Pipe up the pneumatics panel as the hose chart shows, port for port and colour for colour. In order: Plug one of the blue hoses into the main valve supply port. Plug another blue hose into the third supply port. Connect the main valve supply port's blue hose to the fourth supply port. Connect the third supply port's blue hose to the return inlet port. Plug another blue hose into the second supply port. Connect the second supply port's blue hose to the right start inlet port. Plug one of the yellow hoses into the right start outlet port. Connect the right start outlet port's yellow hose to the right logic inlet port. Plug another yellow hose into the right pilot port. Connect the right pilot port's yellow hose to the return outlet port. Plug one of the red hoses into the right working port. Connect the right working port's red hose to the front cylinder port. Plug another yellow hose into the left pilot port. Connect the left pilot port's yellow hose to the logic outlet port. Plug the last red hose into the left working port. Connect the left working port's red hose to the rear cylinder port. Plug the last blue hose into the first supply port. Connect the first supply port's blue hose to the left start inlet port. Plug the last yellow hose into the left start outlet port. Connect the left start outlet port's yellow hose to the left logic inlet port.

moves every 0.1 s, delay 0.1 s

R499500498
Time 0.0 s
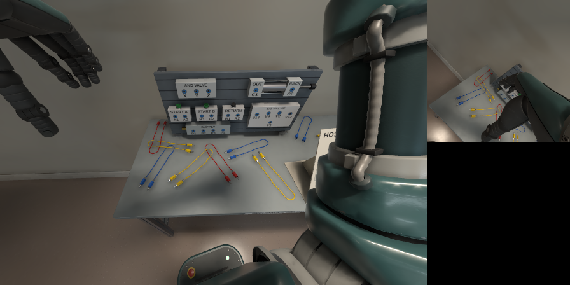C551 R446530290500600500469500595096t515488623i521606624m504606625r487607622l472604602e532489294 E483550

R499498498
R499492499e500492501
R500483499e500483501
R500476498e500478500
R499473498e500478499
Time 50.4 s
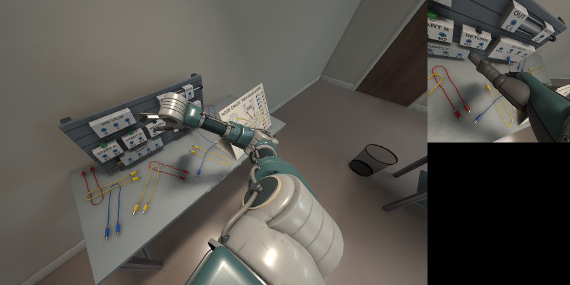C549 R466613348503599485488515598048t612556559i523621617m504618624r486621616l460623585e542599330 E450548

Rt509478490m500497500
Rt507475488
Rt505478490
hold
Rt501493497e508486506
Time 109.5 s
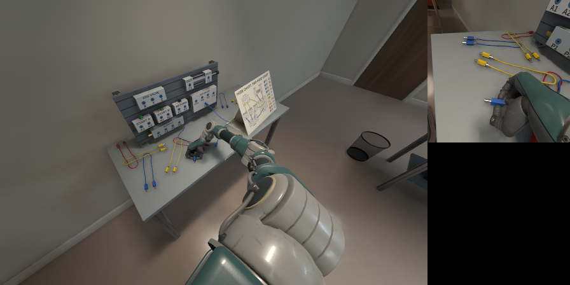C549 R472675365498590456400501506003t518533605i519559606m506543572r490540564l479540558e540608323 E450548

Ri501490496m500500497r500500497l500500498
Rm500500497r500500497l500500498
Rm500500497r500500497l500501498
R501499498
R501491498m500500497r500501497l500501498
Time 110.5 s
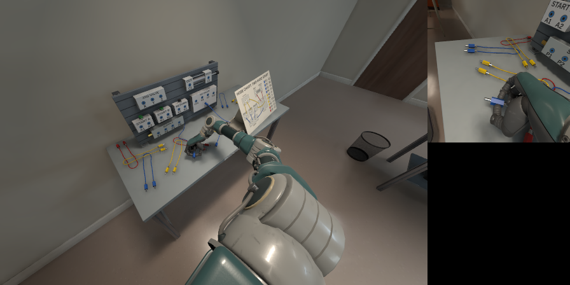C549 R472661365498590456400501506003t518533607i519558607m506544563r490541556l478542551e548603325 E450548

R500447498500500500500r500502500e514478509
R500449498t500505497
R500454498t499503498
R500459498
R500466498t500503498
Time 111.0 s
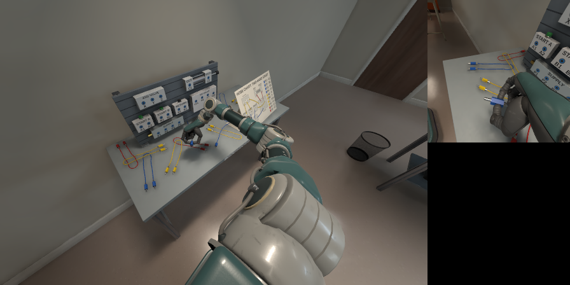C549 R472638365498590457400501507003t518533606i519558607m506545563r490543556l478542551e553594328 E450548

R500472498
R500484499
R500494499
hold
R500499498
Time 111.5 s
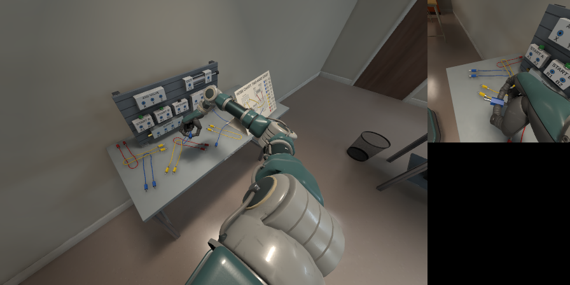C549 R472626365498590456400501507004t518533607i519558607m506545563r490543556l478542551e554591330 E450548

hold
Re494509498
Re489519495
Re484524493
Re482524492
Re480523492
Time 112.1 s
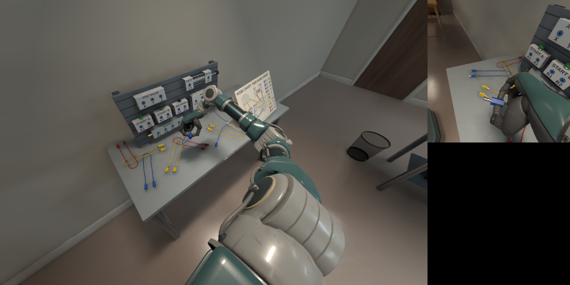C549 R472626365498590456400501507004t518533607i519558607m506545563r490543556l478542551e549599327 E450548

Rt500504498e478522492
R501500498e482516495
Rt500504497
hold
hold
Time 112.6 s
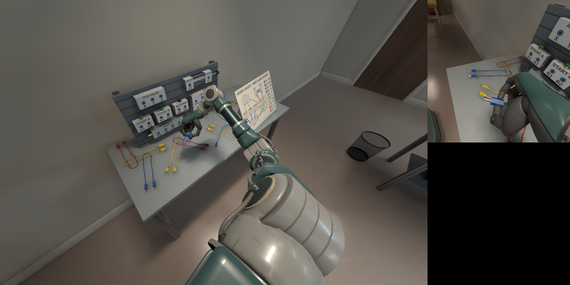C549 R472626365498590456400501507004t518533607i519558607m506545563r490543556l478542551e543606324 E450548

Rt500503498
R500499499
R502492501500504500500
R504482504499509500500
R507471507498515500500
R510463510497520501500
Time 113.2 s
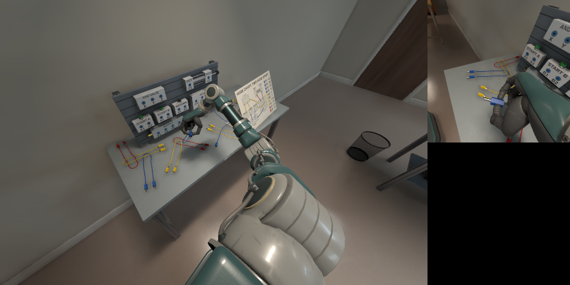C549 R473621367494589456401501515004t518533607i519558607m506545563r490543556l478542551e545605324 E450548

R512454512496524502500
R513447514496528502500
R514444515496530502500
R514443515496531503500t501504497
R514443515496531504500t501506497i501494497e508485506
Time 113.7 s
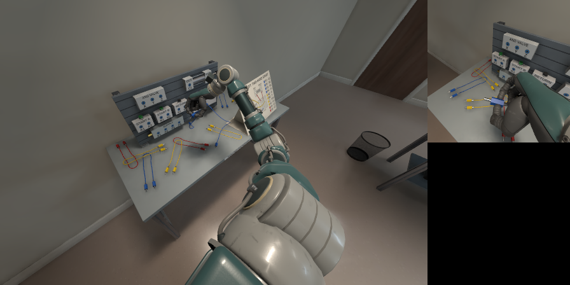C549 R478595375470586459420501560004t518533607i519558607m506545563r490543556l478542551e553598326 E450548

R513443515497531504500t501507496i501493496e506483507
R509445511497529504500t500508496i501492496e505481508
R503448504498528504500t500509495i501491495e504479509
R491455492498524503500
R477463478499519503500
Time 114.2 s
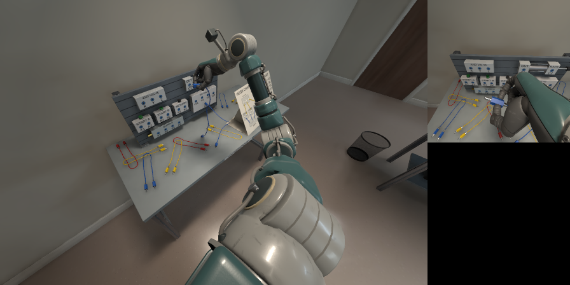C549 R481567382446581478462500593003t519533606i519557606m506545563r490543556l478542551e555588330 E450548

R465476467499512502500t501509495
R458489460
R455496458500501501500
R456499457e471503508
R460500460500499500500
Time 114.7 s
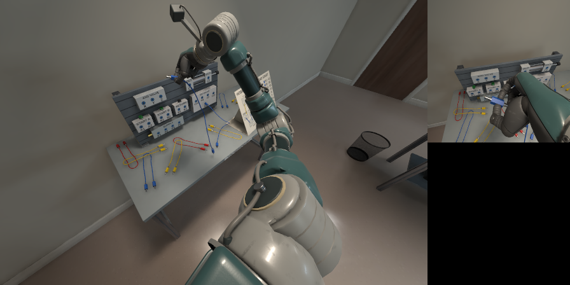C549 R461558364441580486476500597003t519533606i519557606m506545563r490543556l478542551e546584335 E450548

R464500464
R470499470
R476499475500499500500
R485499484i502491496
R494499492500499501500t500505497i501494498r500500499
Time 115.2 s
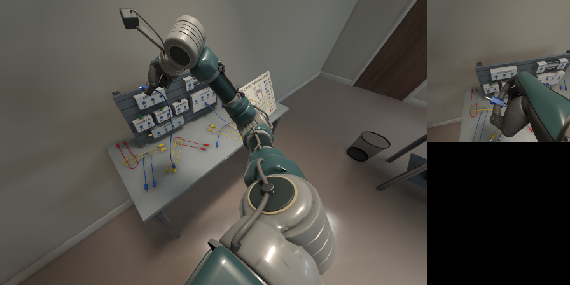C549 R445559348442580485475500597003t519533606i519557606m506545563r490543556l478542551e532584338 E450548

Rt500503498i501496499
hold
hold
hold
R500510498
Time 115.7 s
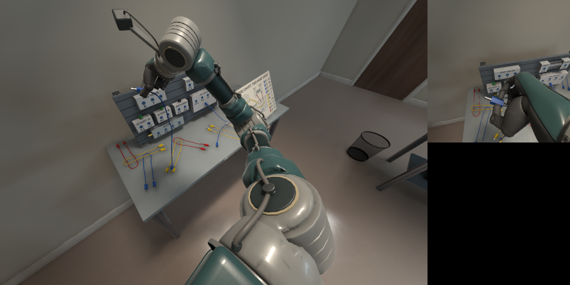C549 R445558348441579485475500597003t519533606i519558607m506545563r490543556l478542551e532584338 E450548

R501522500500501499500
R508533505500504498500
R515538510500508498500
R523543516501512497500
R527546520501514496500
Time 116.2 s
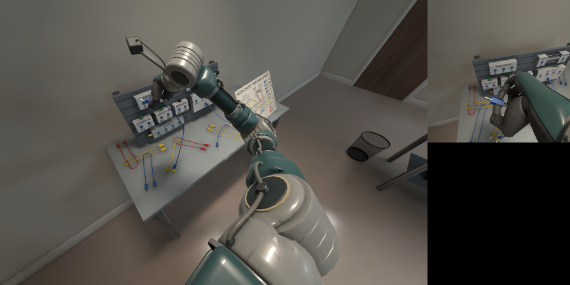C549 R449574351442581489483500598003t519533606i519558607m506545563r490543556l478542551e545592332 E450548

R530547522501516495500
R530547522500516495500t499504498i500494497
R529547522500517495500t500505497i501493496
R527548524500517495500t500506497i501492496
R517549527500518495500t500508496
